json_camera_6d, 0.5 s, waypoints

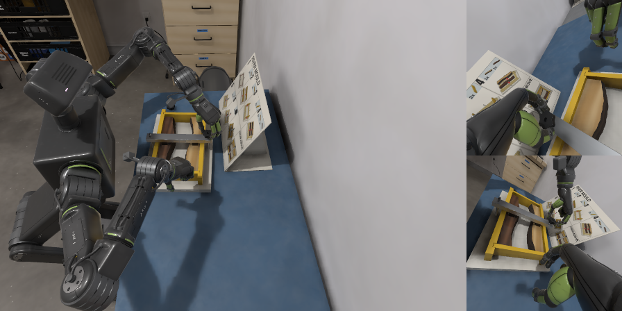R -184 85 988, -4 64 77, 46 -67 58, 49, tips 15 15 125, 24 79 125, 7 79 125, -10 40 66, -21 39 59. L -97 -87 1151, -3 63 77, -83 -45 34, 29, tips 16 -25 124, 24 -69 126, 7 -69 125, -10 -43 56, -22 -41 51. Base. Camera 946, 4 -64 -77
{"right": {"position": [-0.184, 0.085, 0.988], "rotation": [-0.889, -0.374, 0.263, 0.455, -0.673, 0.583], "gripper": 0.049, "thumb": [0.015, 0.015, 0.125], "index": [0.024, 0.079, 0.125], "middle": [0.007, 0.079, 0.125], "ring": [-0.010, 0.040, 0.066], "little": [-0.021, 0.039, 0.059]}, "left": {"position": [-0.097, -0.087, 1.151], "rotation": [-0.559, 0.631, -0.539, -0.829, -0.448, 0.335], "gripper": 0.029, "thumb": [0.016, -0.025, 0.124], "index": [0.024, -0.069, 0.126], "middle": [0.007, -0.069, 0.125], "ring": [-0.010, -0.043, 0.056], "little": [-0.022, -0.041, 0.051]}, "base": [0.000, 0.000, 0.000]}

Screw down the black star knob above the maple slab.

{"right": {"position": [-0.185, 0.085, 0.988], "rotation": [-0.889, -0.373, 0.264, 0.455, -0.673, 0.583], "gripper": 0.049, "thumb": [0.015, 0.015, 0.125], "index": [0.023, 0.079, 0.125], "middle": [0.007, 0.078, 0.125], "ring": [-0.010, 0.040, 0.066], "little": [-0.021, 0.039, 0.060]}, "left": {"position": [-0.098, -0.086, 1.153], "rotation": [-0.996, 0.038, -0.085, -0.083, -0.770, 0.633], "gripper": 0.015, "thumb": [0.016, -0.042, 0.119], "index": [0.023, -0.059, 0.123], "middle": [0.006, -0.060, 0.122], "ring": [-0.010, -0.043, 0.056], "little": [-0.021, -0.041, 0.052]}, "base": [0.000, 0.000, 0.000]}
